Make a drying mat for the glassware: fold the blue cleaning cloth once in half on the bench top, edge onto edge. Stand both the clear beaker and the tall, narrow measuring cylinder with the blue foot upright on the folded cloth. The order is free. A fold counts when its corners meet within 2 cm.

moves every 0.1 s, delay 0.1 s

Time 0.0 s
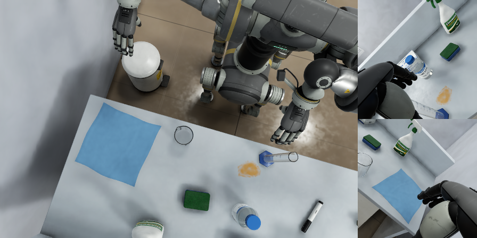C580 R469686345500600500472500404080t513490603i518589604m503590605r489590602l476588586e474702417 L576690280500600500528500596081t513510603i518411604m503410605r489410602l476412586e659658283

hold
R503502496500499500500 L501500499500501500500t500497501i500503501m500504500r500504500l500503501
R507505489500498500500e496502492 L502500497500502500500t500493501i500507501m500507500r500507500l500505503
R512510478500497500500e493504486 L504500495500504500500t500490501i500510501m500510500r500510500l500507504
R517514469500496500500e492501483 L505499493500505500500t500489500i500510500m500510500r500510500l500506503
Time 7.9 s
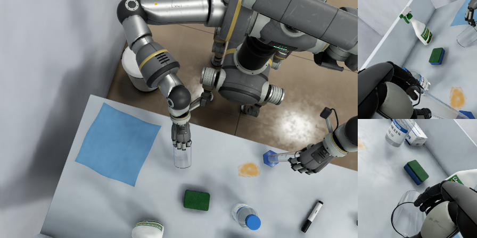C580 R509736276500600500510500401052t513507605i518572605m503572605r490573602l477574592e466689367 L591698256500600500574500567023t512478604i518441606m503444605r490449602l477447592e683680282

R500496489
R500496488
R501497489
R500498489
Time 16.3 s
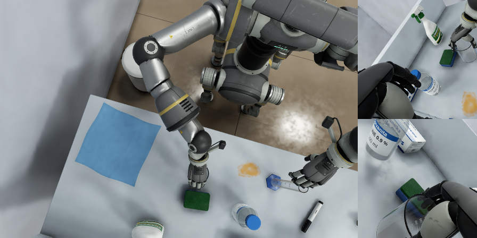C580 R525743244500600500504500400068t513503605i518587605m503579606r489581602l477580590e480685333 L589690249500600500569500572051t512492604i518428606m503429605r490429602l477427592e677677280

R540500506500493500500e510497487
R533500505500494500500
R522500504500495500500
R513501501
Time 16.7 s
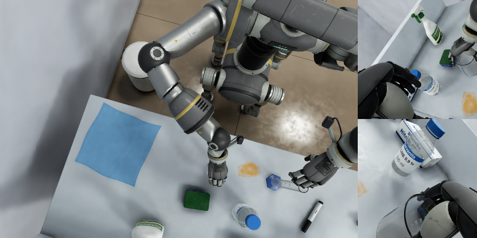C580 R540743246500600500514500401068t513503605i518587605m503579606r490581602l477580590e485684328 L589690249500600500569500572051t512492604i518428606m503429605r490429602l477427592e677677280

R507504501
R504507501
R502508500
R501508500
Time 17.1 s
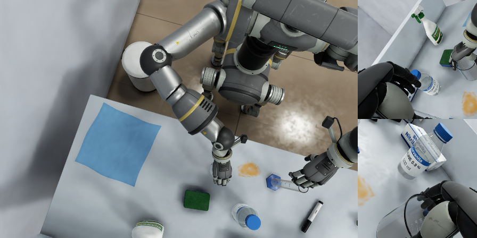C580 R543745246500600500515500401068t513503605i518587605m503579606r490581602l477580590e486684326 L589690249500600500569500572051t512492604i518428606m503429605r490429602l477427592e677677280

Rt500520499i499489503m501497500
hold
R500501500
hold
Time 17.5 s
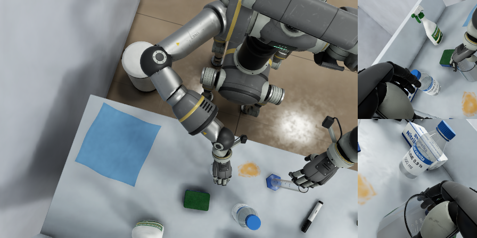C580 R544747246500600500515500401068t512503605i518587605m504579606r490581602l477580590e486685325 L589690249500600500569500572051t512492604i518428606m503429605r490429602l477427592e677677280

Rt500515500i499492502l500501500
Rt500505500i500497501m500499500
Rt501500500i500501500m500501500
Rt500500501r500501500
Rt500500501m500501500r500502500l500501500
Rm500502500r500502500
Rt500499500m500504500r500504500l500502499
Rt501493499i499500500m500508500r500506500l500506497
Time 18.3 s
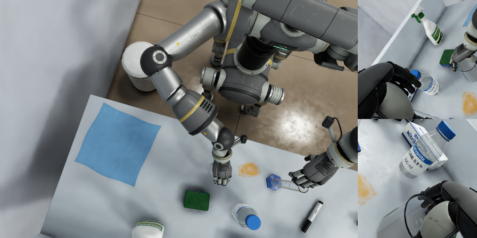C580 R544747247500600500515500401074t512498605i518589604m503581606r489583603l477581589e486685325 L589690249500600500569500572051t512492604i518428606m503429605r490429602l477427592e677677280

Rt501490498m500507500r500506500
Rt501491497l499505497
hold
Rt500499500
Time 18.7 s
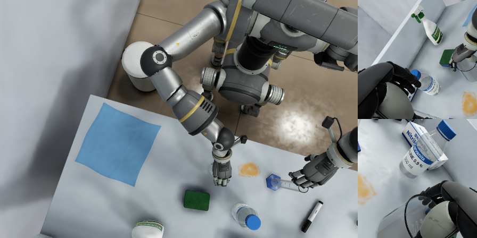C580 R544747246500600500515500401080t513488603i517589604m503589606r489589603l477586587e486685325 L589690249500600500569500572051t512492604i518428606m503429605r490429602l477427592e677677280

Rt500501501i501500500
Rt500502501
hold
hold
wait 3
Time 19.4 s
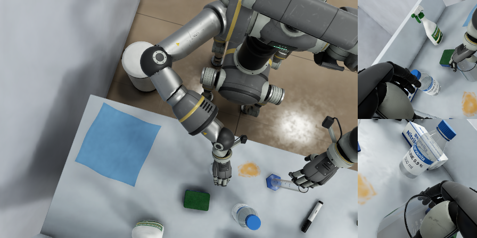C580 R544747246500600500515500401080t513489603i518589604m503589606r489590603l477585587e486685325 L589690249500600500569500572051t512492604i518428606m503429605r490429602l477427592e677677280

hold
R500499500
R500490500
R500480500
R500471500
R499469501e499488506
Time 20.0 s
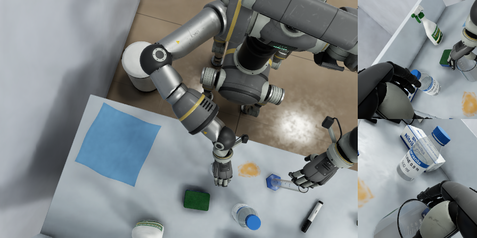C580 R544741247500600500515500401080t513489603i518588605m503589606r489590603l477585587e486682326 L589690249500600500569500572051t512492604i518428606m503429605r490429602l477427592e677677280

R492471505e494491511 Le501497502
R482477511e488495518
R471484518
R465492521
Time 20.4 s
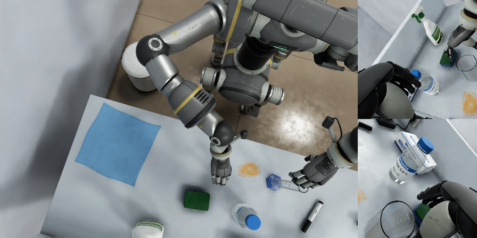C580 R538730250500600499515499401080t513489603i518588605m503589606r489590603l477585587e484678331 L589689249500600500569500572051t512492604i518428606m503429605r490429602l477427592e678676280

R470498518
R479499513
R490500507
hold
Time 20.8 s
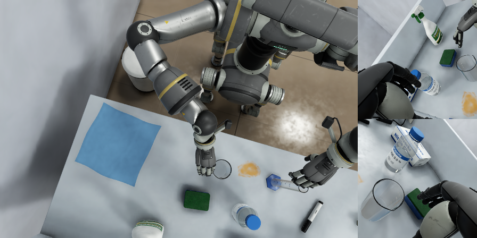C580 R527729256500600499515499401080t513489603i518588605m503589606r489590603l477585587e476679342 L589690249500600500569500572051t512492604i518428606m503429605r490429602l477427592e678676280

hold
R500500499
hold
hold
Li499499500
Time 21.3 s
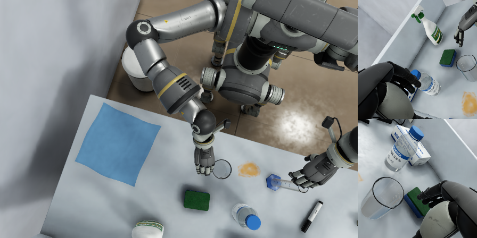C580 R527729257500600500515500401080t513489603i518588605m503589606r489590603l477585587e476679343 L589690249500600500569500572051t512492604i518428606m503429605r490429602l477427592e677676280

R500500500 Lt500505500i498495500m501510496r500505499l500501500
Lt501511501i497489500m501526484r500523490l502515500
Lt500515499i496486498m501530469r501533474l505535489
Lt501513498i497489498m501521466r502529463l505538469
Lm501509478r501514466l503522461
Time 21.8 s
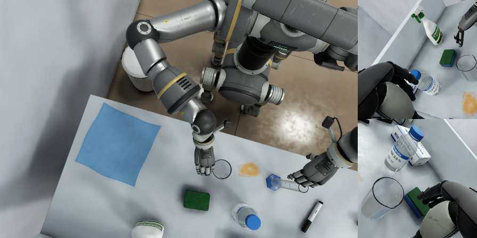C580 R527729257500600500515500401080t513489603i518588605m503589606r489590603l477585587e476679343 L589690249500600500569500572055t512503605i515417606m504455588r490453590l479446590e678676280

Lt500504499
Lm501501495l500499490
Lm500500496r500500497
Ri499501499 Ll500500498
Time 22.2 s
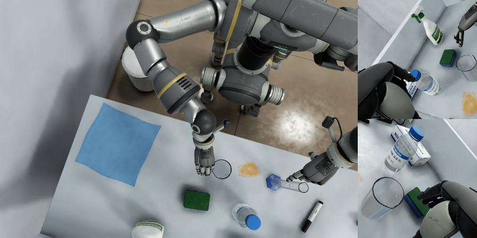C580 R527729257500600500515500401080t513489603i518588605m503589606r489590603l477585587e476679343 L589690249500600500569500572061t513511603i513411604m505464565r491467557l482468552e678676280

Ri498501499m500485499r500494501l500501499
Ri497501499m500462488r500470497l501485505
Ri496503499m501453467r501448476l504459497
Rm502467461r502456459l505451474
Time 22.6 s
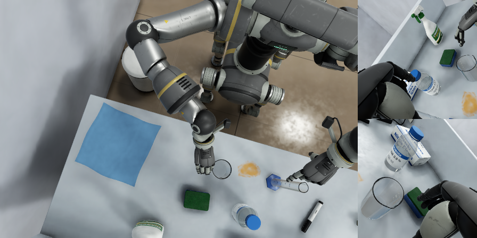C580 R527729257500600500515500401076t513489603i516586605m503570603r489578603l477580590e476679343 L589690249500600500569500572061t513511603i513411604m505464562r491467555l482468550e678676280

Rm501487471r501478459l503468459
Rm501497488r500496478l501491468
Rm500499496r500500492l500500486
Rm500500499
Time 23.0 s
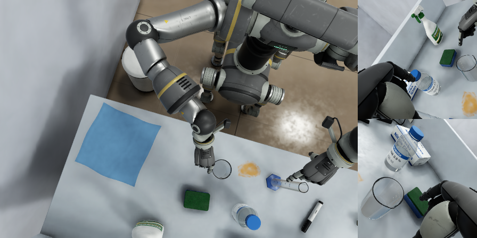C580 R527729257500600500515500401061t513489603i513589604m505537563r491534558l482532555e476679343 L589690249500600500569500572061t513511603i513411604m505464562r491467555l482468550e678676280

R496500502t500503501i500497501r501500498l500500498 L496502502t500496501i499503501
R489500506t500507501i500493501 L488505505501500501500t500493501i499506501
R479500511t500510501i500491501 L477510508502501502500t500491501i500509501
R470501516500501500500t500511500i500490500e486511527 L466515512502501502500t500490500i500510500
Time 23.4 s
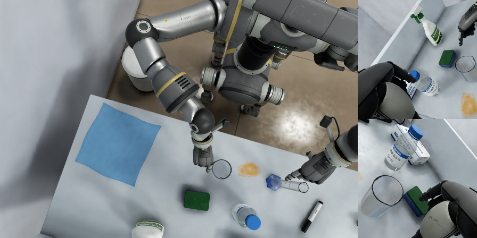C580 R525729258500600500515500401056t513492604i513585605m505537562r492534555l482532550e475680345 L587691249499600500569500572055t513507604i512415605m505464562r491467555l482468550e676676280

R463501520t499510500i499490500 L458518515502501502500t500490500i500510500
R458501523500501500500t499510500i499490500 L454519517502501503500t500489500i500510500
R457500523499502500500t500511500i500490500 L454520516502501504500t500489500i500510500e467501490
R457501523t500511500i500489500 L454520516502501504500t500489500i500511500e466501491
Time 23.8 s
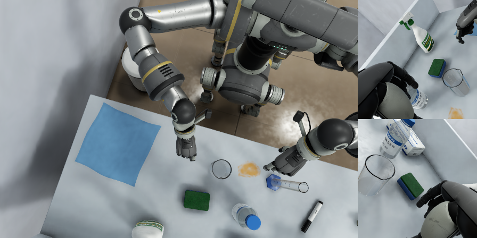C580 R510729265500600499514499401036t512506604i512572605m505537562r492534555l482532550e469684358 L571698255496600504570500571036t513494604i513428605m505464562r491467555l482468550e665677275

R457500523500501500500t500509500i500495500 L454520516502501503500t500498500i500502500e464503492
R456500523500502500500t500501500i500495500 L453521517503501503500t500492499i501508499m500500498r500499499l501499499e462506493
R457500523t500502500 L454520517503500503500t500501500i500502500m500499500r501500500l501499500e461507495
R458501524500501500500 L455521517502501504500t500498500i500503500m500500501e461508496
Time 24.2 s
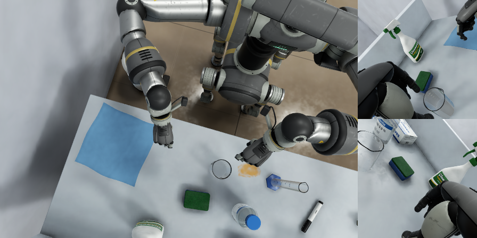C580 R492729275500600498511498401021t512516605i513563605m505537562r492534555l482532550e466690374 L551706262492599507571501570023t513485604i513437605m505464562r491466555l482467550e650678272

R457501523500501500500t501509498i501491498m500500498r500500499l501501498 L454520516502501504500t500499500i500501500m500500501r500500501e461509498
R457501523500502500500t500501500i500499500m501500500r500500501l501500500 L454521516502501503500t501489498i501510498m500500499r500500499l500500499e459510500
R457500523499502500500t500506499i500495499m500500499r499500500l501500500 L454520516502501503500t500498500i499500500m500499500r499500500l500501500e459510503
R457500524t499497501i499504501m500500501r500500501l500500501 L454520517502501504500t500495500i500504500m501500500e459512505
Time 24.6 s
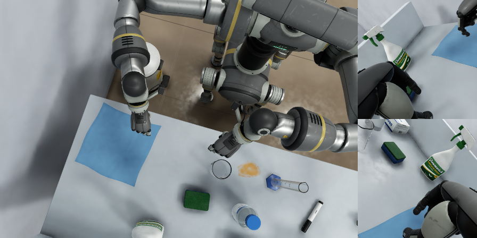C580 R473729285500600498509498400013t513521604i513557604m505537561r492534555l482533549e465696386 L531715269487599511572502569016t513481604i513442605m505464562r492466555l482467550e632682271

R457501523500502500500t500497501 L454521516503501504500t499504501i499496501m500500501r500500501e460514506
R458504522500502500500 L454522516504501505500e462517507
R458508522499502500500 L455523515504501505500e463519510
R459513522 L457525516502501504500i500498500e463519513
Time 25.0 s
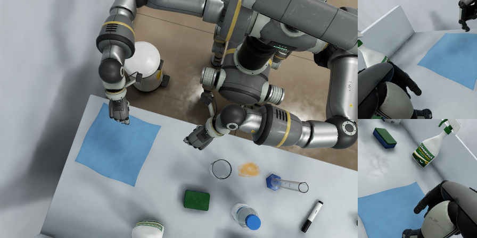C580 R455730295500600497506497400017t513518605i512560605m505537562r492534556l482533550e466701394 L511724276482597516573503568016t513481604i513441605m505463562r492467556l482468550e615687273

R462520522500501500500 L459529516i500499500e463519515
R465527519 L461534514501500502500e465521516
R468531515500501500500 L464537511502500502500e468523517
R473532514 L469536511501500502500e472523518
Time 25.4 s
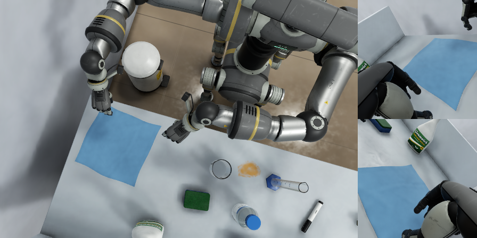C580 R439738304501600496505496400018t513518605i512561605m505537562r492534556l482533550e467704399 L493736283479596518574504568018t512482604i513440605m505463562r492467556l482468550e599696279

R479528512 L475531510500501502500e477524517
R486521508 L482524507e485524513
R493512504 L490515503501500501500e491519508
R497504501 L496506501
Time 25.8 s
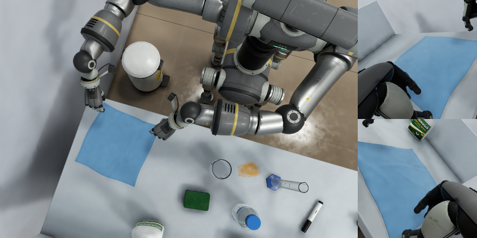C580 R429750309501600496504496400018t513518605i512561605m505537562r492534556l482533550e467704399 L482749287477595520574504567018t512482604i513440605m505463562r492467556l482468550e589706286

hold
R500500500
R500501500500501500500
hold
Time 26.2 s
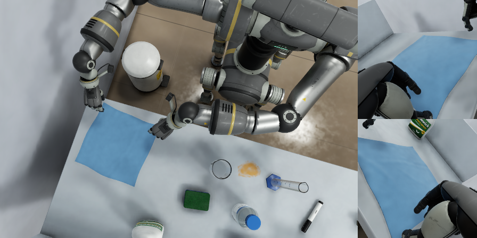C580 R429751309500600496504496400018t513518605i512561605m505537562r492534556l482533550e467704399 L481751288476595520574504567018t512482604i513440605m505463562r492467556l482468550e588708287

hold
R500508500 L500508500
R500517501 L500517499
R500519501 L500520499
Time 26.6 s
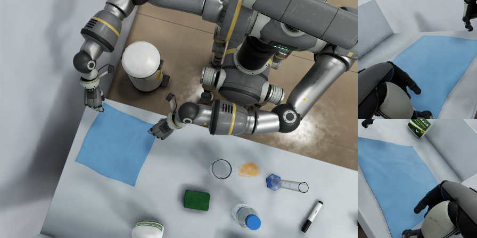C580 R429752309500600496503496400018t513518605i512561605m505537562r492534556l482533550e467704399 L481752287476595520574504567018t512482604i513440605m505463562r492467556l482468550e588709287

R500515500 L500516500
R501512500 L500512500
R500511500 L500511500
R500510500 L500511500e501513502
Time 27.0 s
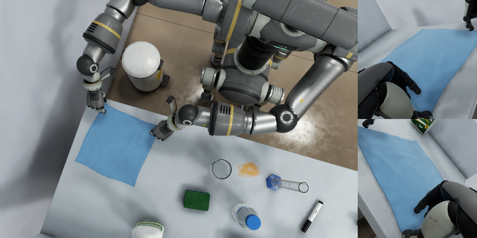C580 R429759309500600496503496400018t513518605i512561605m505537562r492534556l482533550e467705398 L481759287476595520574504567018t512482604i513440605m505463562r492467556l482468550e588713288

R500509500 L500509500e501514502
R500506500 L501506500
hold
hold
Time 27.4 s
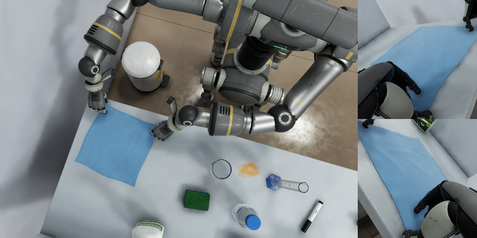C580 R429762309500600496503496400018t512518605i512561605m505537562r492534556l482533550e467705398 L481762287476595520574504567017t513481604i513440605m505463562r492467556l482468550e588717289

Rt500501499
Rt500504499i500498500 L499504499t499500501i500502500
R500502499t500506500i500495500 L498502498t499497500i500505500
R500501497t500505500 L497501497t499496500
R499501496i500495500 L496502497t499495500i500505500
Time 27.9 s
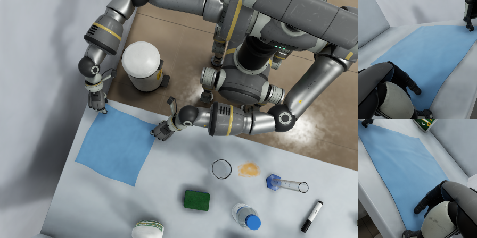C580 R429762309500600496503496400016t512518604i512559605m505537562r492534556l482533550e467705397 L481762287476595521574504567016t513481605i513441605m505463562r492467556l482468550e588717289

R499501496t500505500i500495500 L496501497i500505500
R500501497t500505500i500495500 L497501497t499495500i500505500
R500501497t500505500i500495500 L497502497t499495500i500505500
R500501496t500505500i500495500 L497502498t499495500i500505500
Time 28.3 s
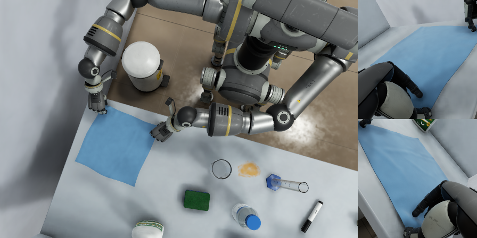C580 R429762308500600496503496400009t512523605i513553605m505537562r492534556l482533550e466704396 L480762286476595521574504567009t513477605i513448606m505463562r492467556l482468550e587717289

R500501496t500505500 L497501498t499495500
R500501497t500505500i500498500 L497502498t499497499
R500501498t501505499i501495499 L498502498t500494498i501506498m500500499r500500499l500499499
R500501498t501510497i502489497m500500498r500500498l500500498 Lt500489496i502511496m500500497r500500498l500500498
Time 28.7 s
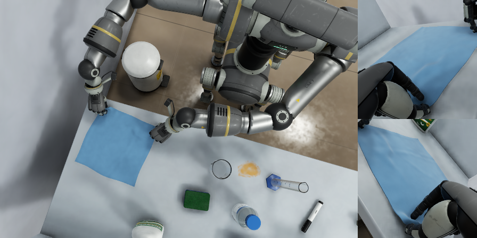C580 R429762306500600496503496400002t512528605i513548606m505537562r492534556l482533550e466704395 L479762285476595521574504567002t513472605i513452606m505463562r492467556l482468550e586717290

Rt501512496i502487495m500500497 Lt501486496i503513495r500500497l501500498
Rt500508497i501492497r500500497l501500498 Lt500494498i501506498m500500497l501500498
Rt500506498i501495498m500500497l501500498 Lt500498499i499503499m500500497r500500498l501500498
Rt500504499i500496499r500500498 Li499503499r500500498l500500498
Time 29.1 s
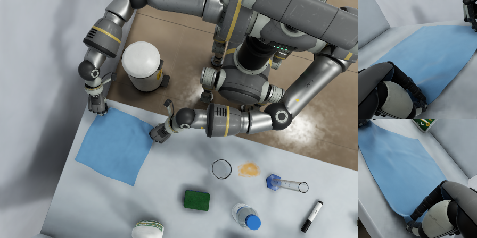C580 R429762306500600496503496400000t513531604i514544605m505537560r492534554l482533548e466704395 L479762285476595520574504567000t513466603i516458604m505463559r492467553l483467548e586717290

Rt500502499i500498499m500500497r500500498l500500498 Lt500498500i500503499m500500497r500500498l500500498
Rt501505499i501495499 L500500499i500502499r500499498
R500500499i501495498r500501498l500501499 L499500499l500499499
Rt500506498l500501499 Lt501499500i500501500
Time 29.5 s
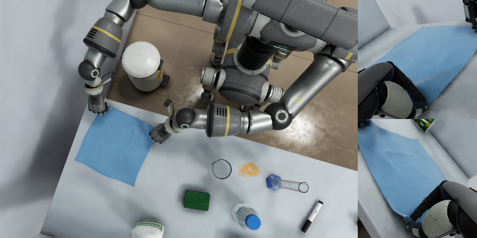C580 R429762306500600496503496400000t513531604i514543605m505537556r492533551l482533546e466704395 L479762285476595520574504567000t512467603i514458604m505463555r492466550l482467546e586717290

Rt500507498i501494498m500501499 Lm500500501r500499500
Rr499501499l500501499
Lt500498499l500500501
Li500502499m500500501
Lr500500501
